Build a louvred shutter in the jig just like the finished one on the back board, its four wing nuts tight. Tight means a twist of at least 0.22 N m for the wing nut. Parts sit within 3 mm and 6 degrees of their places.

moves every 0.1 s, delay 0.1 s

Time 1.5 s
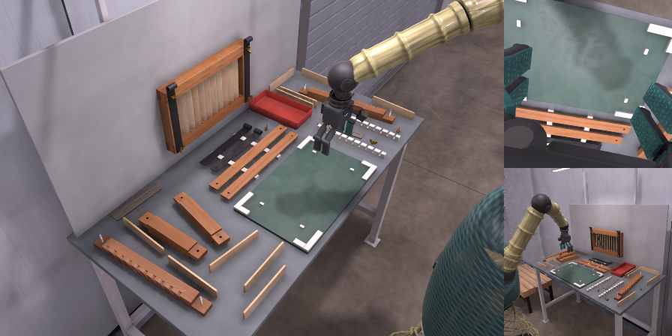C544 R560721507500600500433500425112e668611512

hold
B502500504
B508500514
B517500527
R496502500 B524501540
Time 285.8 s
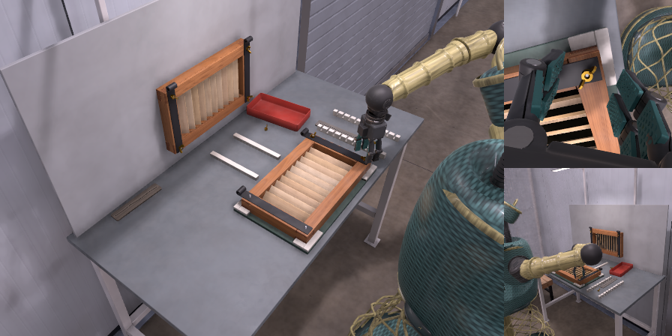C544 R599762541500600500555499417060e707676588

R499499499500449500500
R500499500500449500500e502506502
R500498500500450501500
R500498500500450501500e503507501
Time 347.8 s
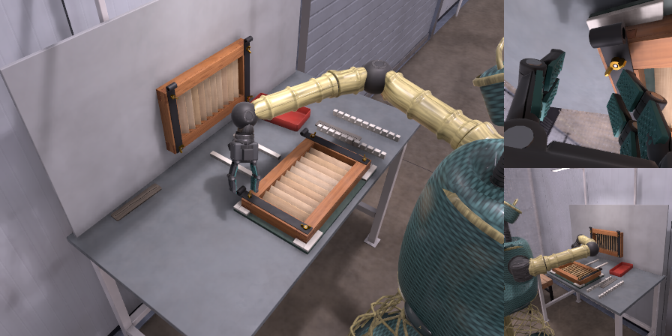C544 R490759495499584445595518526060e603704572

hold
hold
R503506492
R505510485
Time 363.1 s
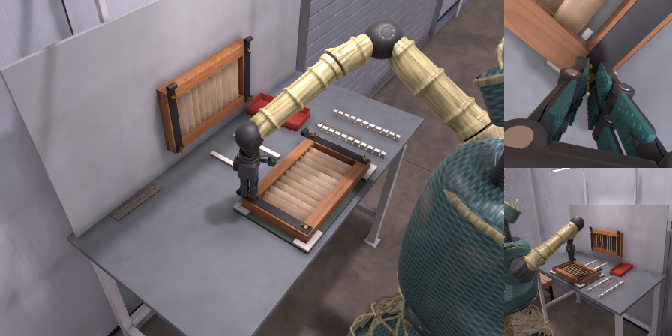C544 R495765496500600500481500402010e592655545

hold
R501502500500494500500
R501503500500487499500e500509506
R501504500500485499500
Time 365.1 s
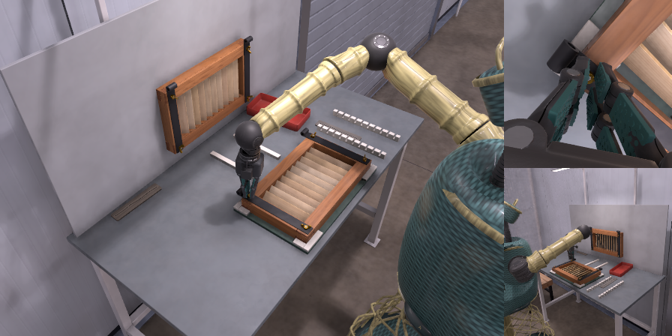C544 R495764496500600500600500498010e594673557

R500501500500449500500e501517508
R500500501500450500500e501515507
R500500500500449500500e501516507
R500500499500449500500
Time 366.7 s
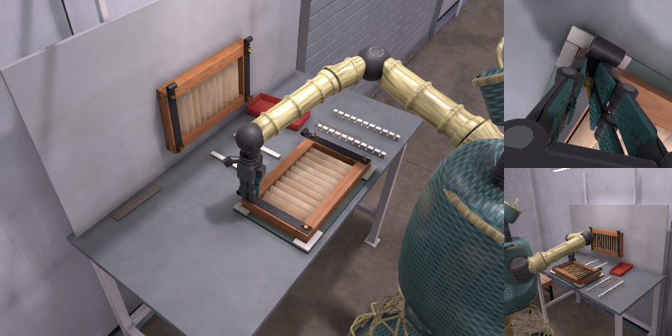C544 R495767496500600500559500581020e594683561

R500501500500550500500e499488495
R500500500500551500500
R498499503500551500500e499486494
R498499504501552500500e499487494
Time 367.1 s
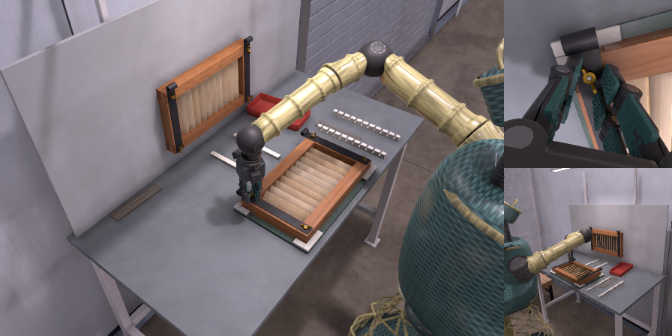C544 R495767494499600499598501521020e593678559

R502500508501553499500e501484494
R503500508500554499500e501483493
R504501506500555498500e500483492
R505501504500555498500e499483491
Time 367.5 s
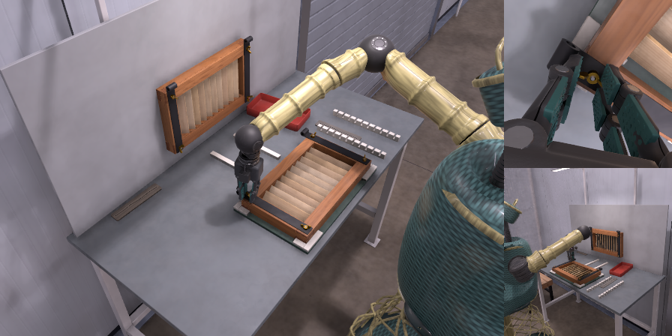C544 R495767496499600501586502449017e593671556

R504502501499554498500e498483489
R500502500499551499500e497482487
R500501500500548499500e497483487
R500501500500532499500
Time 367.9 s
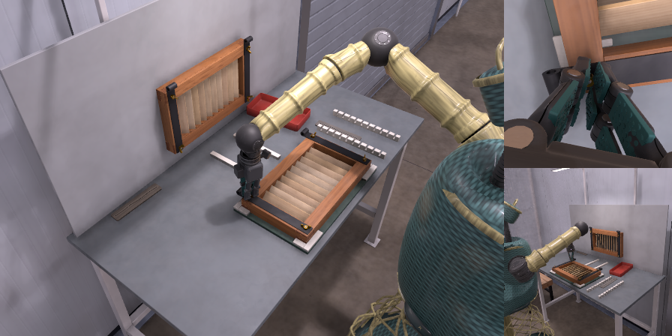C544 R495767496500600500530500405009e593663551

R500501500500514499500
hold
hold
R500501500500498500500
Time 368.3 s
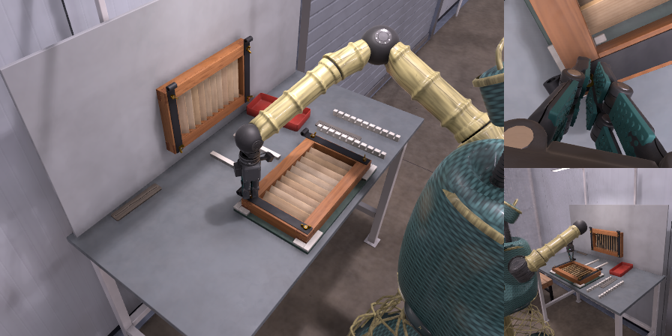C544 R495767496500600501523501403009e593662550

R500501500500492500500
R500501499500490499500e500507504
R500501499500490499500
R500501499499494500500
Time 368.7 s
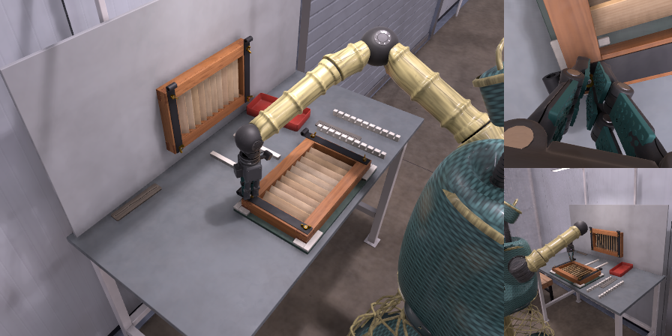C544 R495767496501600501540501408010e593664551

hold
hold
R500496499
R500492499500497500500
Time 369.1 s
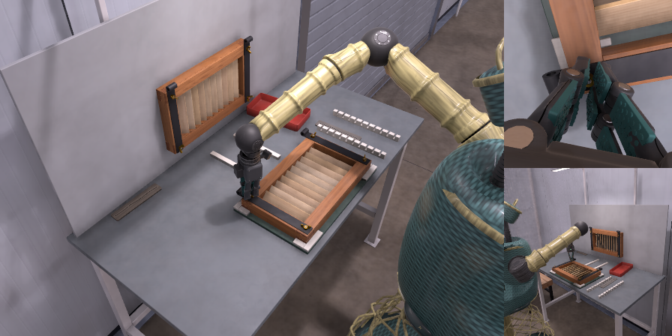C544 R495767496500600501541500409010e593664552

R500491499500479500500e502505505
R500492499500460500500e502513510
R500498501500452500500e502517511
R500501501500449500500e501518510
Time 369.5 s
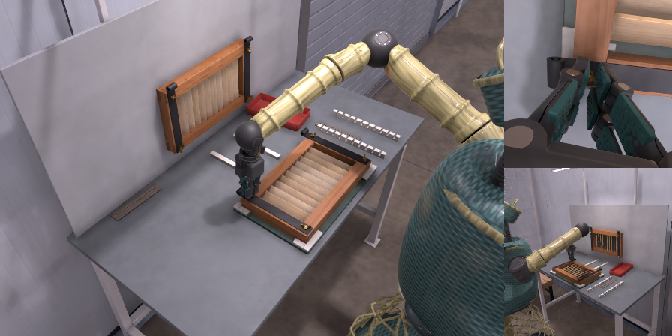C544 R495764496500600501581501441010e594669555

R500501499500449500500
R500500499500450500500e500517508
R500500500500449500500
R500501501500449500500e501516507
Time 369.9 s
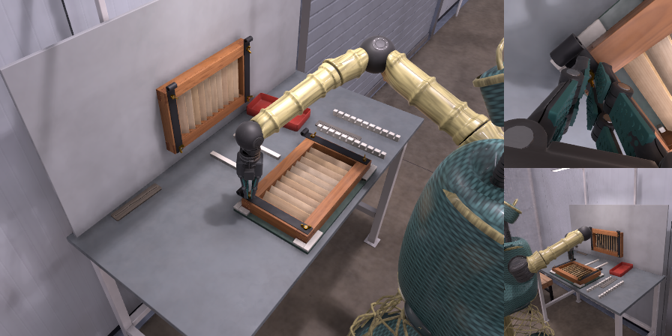C544 R495764496500600500599500516010e594676559

R501500500500449500500e501516507
R500500500500449500500e500516506
R500500499500449500500e499516505
R500500499500449500500
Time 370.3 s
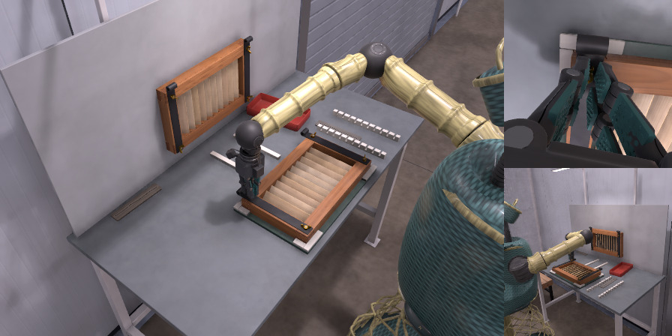C544 R495764496500600500559501581010e595683562

R500500500500449500500e501510504
R500500500500450500500e500514504
R500500500500450500500e501512504
R500501500500453500500e500511503
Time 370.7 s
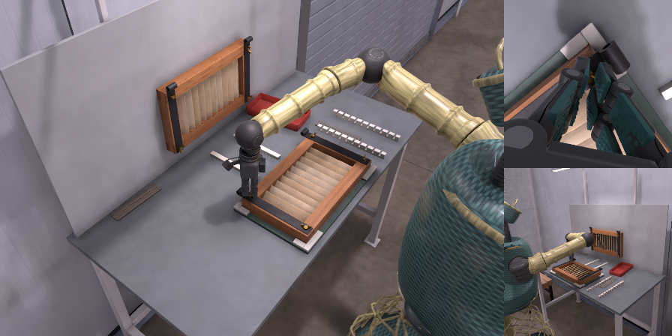C544 R495764496500600499485501599010e595688563

R500503499500471500500
R500506500500490500500
R500509500
R500511500500504500500
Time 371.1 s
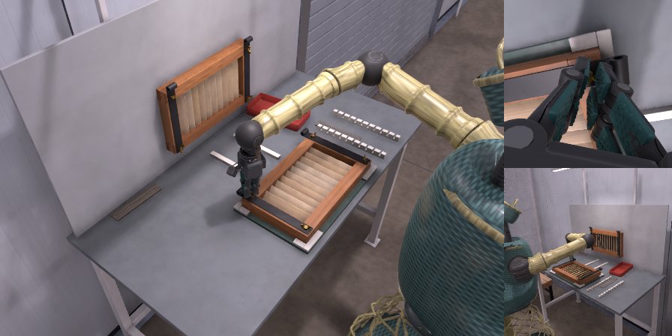C544 R495765496500600499459501591010e594690564

R500510500500522500500e499500499
R500508500500540499500e499497498
R500508500500549499500e498495497
R501509501501551500500e500493498
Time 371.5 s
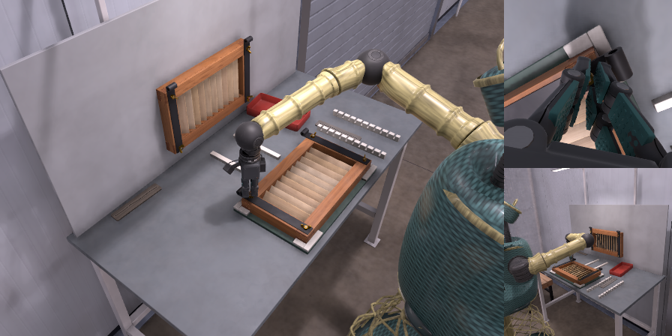C544 R495764496500600499506501600008e594687563

R501511501500551500500e499493497
R501511500500551499500e498492496
R500510500500551499500e498492496
R500509500500550499500e498491495
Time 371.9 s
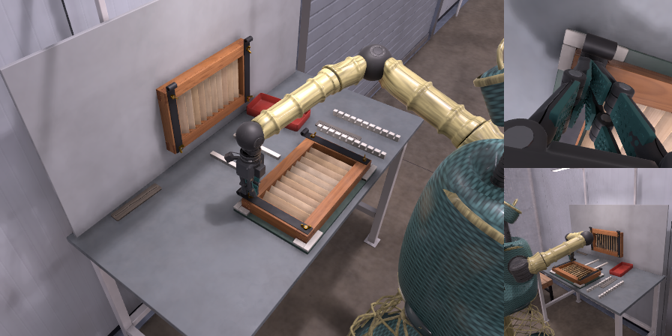C544 R495765496499600500573500568007e594682561

R500509500500550500500e498489494
R500508500500551500500e499489495
R500507500500551500500e498489494
R499507500500551499500e498488493
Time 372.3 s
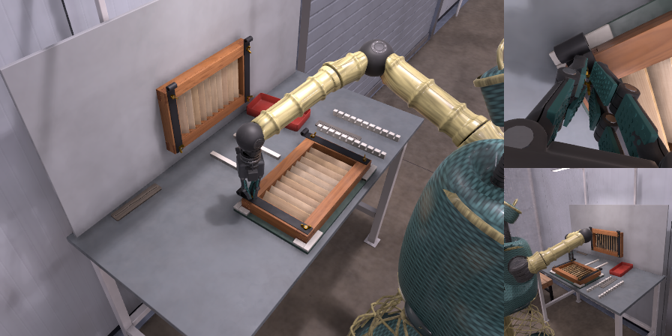C544 R496766496499600500600501501016e594677559

R499506500500551499500e497487492
R499506500500552500500e498486492
R500505501500552500500e499485492
R500505501500552500500e498485491
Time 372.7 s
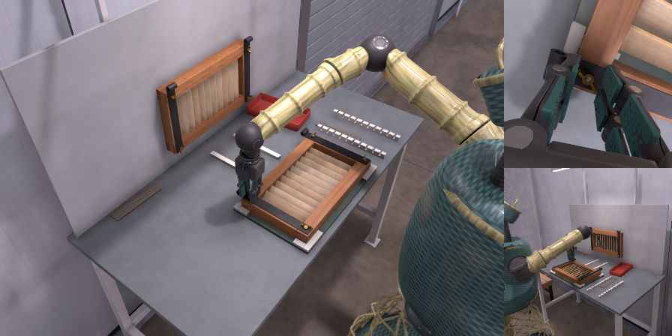C544 R496766496500600501575500433031e593670555

R499505500500552500500e497484489
R498505501500548500500e497485489
R499502501500530500500e499490493
hold
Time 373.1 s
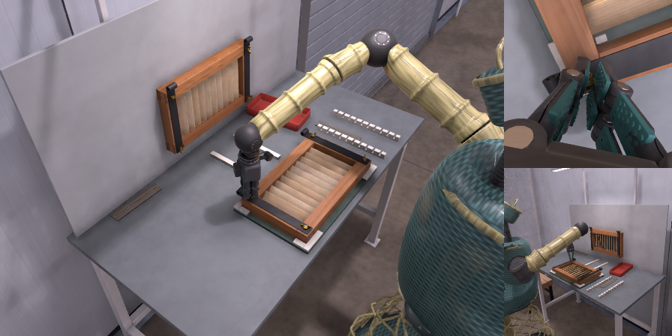C544 R495767496501600500520500402010e593665552

hold
hold
R500500499500494500500
R500500500500488500500
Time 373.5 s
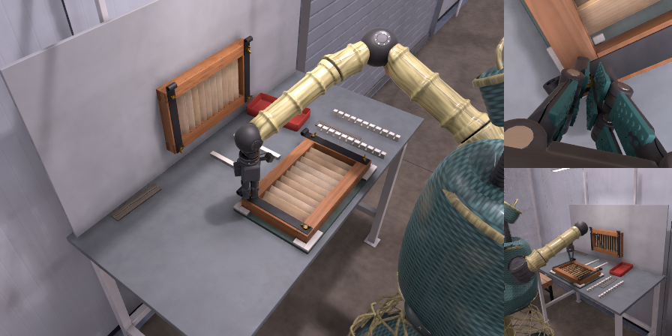C544 R495767496501600500523500403010e593665552

R500500500500486500500
R500500500500486500500e501506504
R500500500500491500500
R500500500
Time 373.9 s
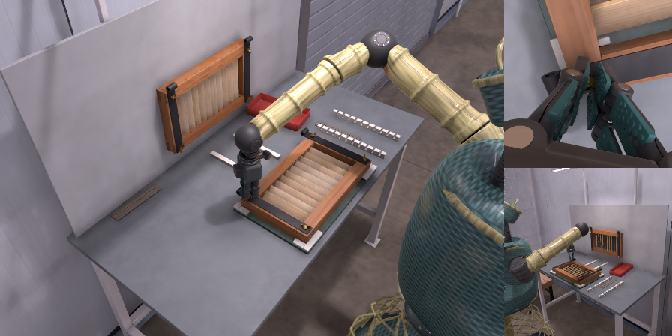C544 R495767496501600500540500409010e593667553

hold
hold
R500495500
R500491500500496500500
R500493500500478500500e502506506
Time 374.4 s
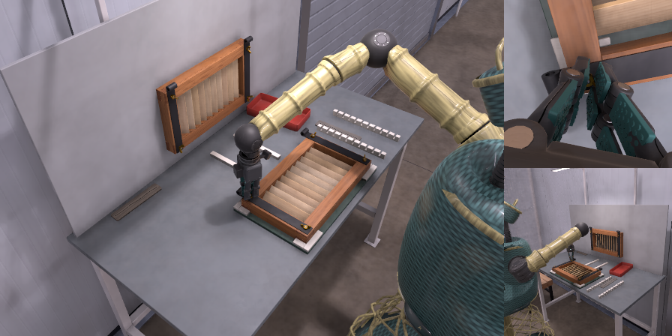C544 R495765496501600500541500409010e593666553

R500498500500459500500e502515510
R500501501500451500500e502518511
R500501499500449500500
R500500499500449500500e501516508
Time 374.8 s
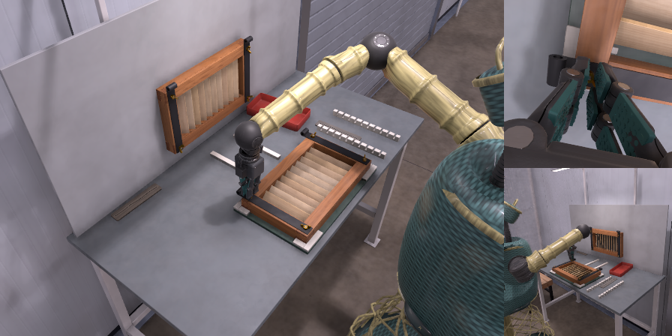C544 R495764496500600500586500449010e594672557

R500500499500449500500e501519509
R500501501500449500500
R500500500500449500500e501513506
R500500500500450500500e501514506
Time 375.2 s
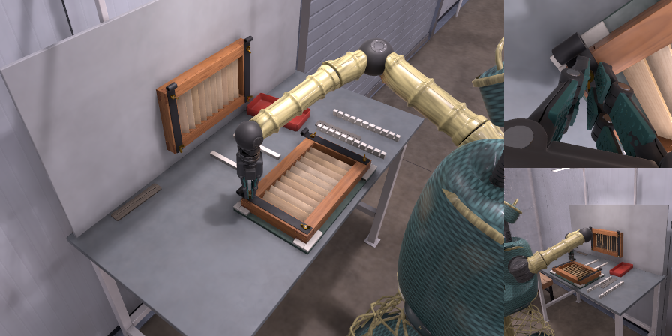C544 R495764496500600500597500525010e594679560

R500500500500449500500e501515506
R500500500500450500500
R500500499500450500500e502511505
R500500499500449500500e501514505
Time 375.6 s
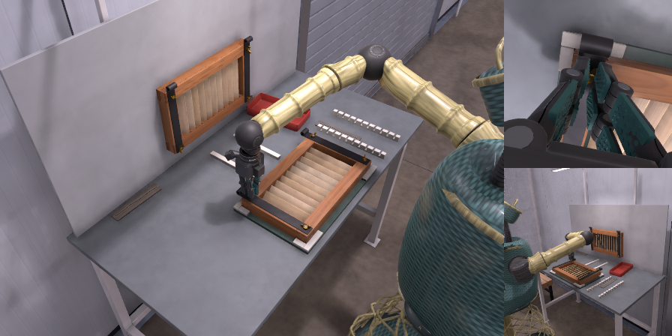C544 R495764496500600500551500586010e594685562

R500500500500449500500e500513504
R500500500500449500500e501512504
R500500500500453500500
R500503500500471500500
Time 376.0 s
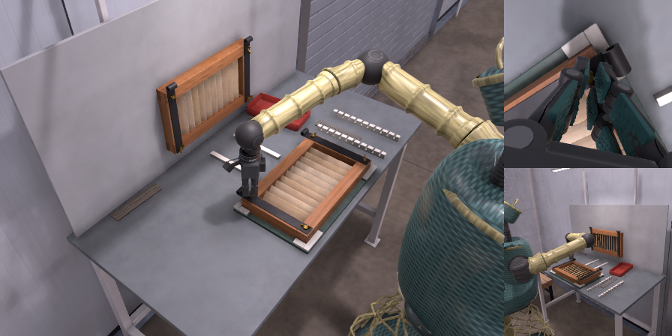C544 R495764496500600499475500597010e594690564

R500506500e499507501
R500507500
R500507500500504500500
R500504499500521500500
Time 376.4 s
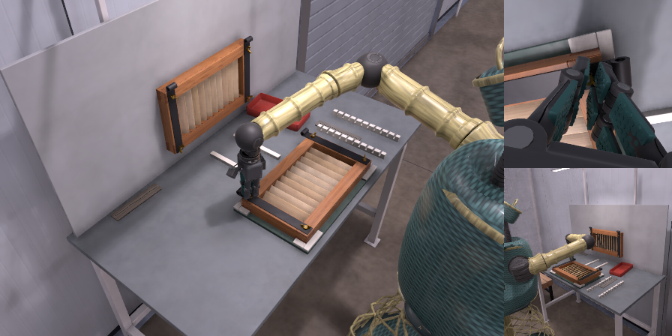C544 R495766496500600499460501592010e594692564

R500502499500539500500e499495498
R500502500500547500500
R500502500500549500500e501490498
R500502500500552500500e499492497
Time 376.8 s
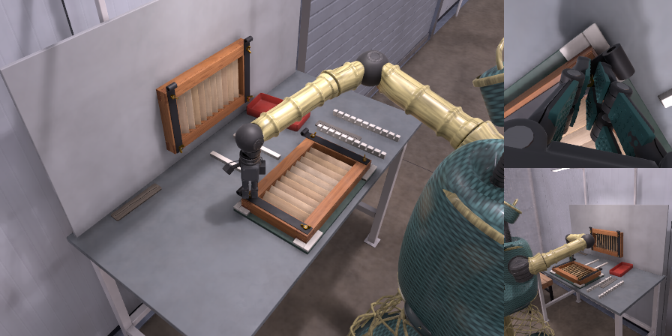C544 R495767496500600499514501599008e594688563

R500502500500553500500
R500501500500554500500e499489496
R500501499500555500500
R500503497499555500500e499488495
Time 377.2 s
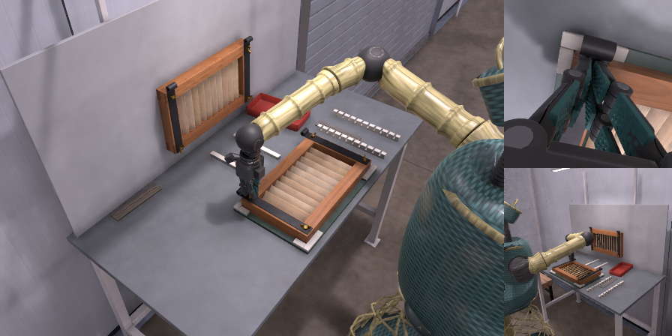C544 R495766497499600500577500564007e594683561

R500503497499553500500e498490495
R498507498499552499500e497491494
R499508498500552499500e497490493
R499508499500551500500e497490493
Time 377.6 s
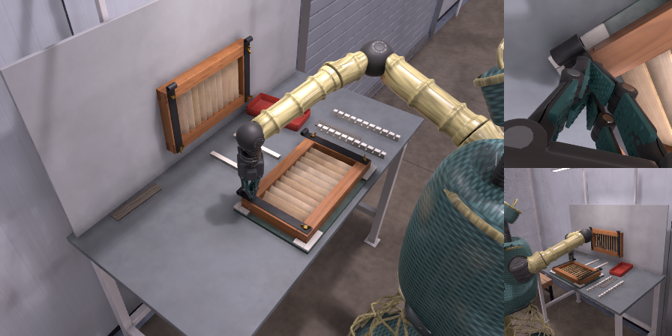C544 R496765496500600500600500492009e594677559

R500507499500551500500e498487493
R500506500500551500500e497488492
R500505500500551500500e497487491
R500505500500551500500e497485490
